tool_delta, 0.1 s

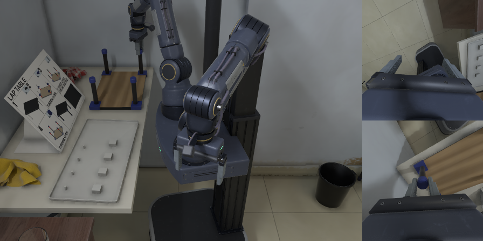R -220 768 1682, 0 100 -1, -39 0 -92, 28. L 47 649 657, 0 100 0, -89 0 45, 110. Base. Camera 918, 0 59 81, 100 0 0

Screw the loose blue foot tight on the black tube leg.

R500500501501500501512 L500500500 B500500500
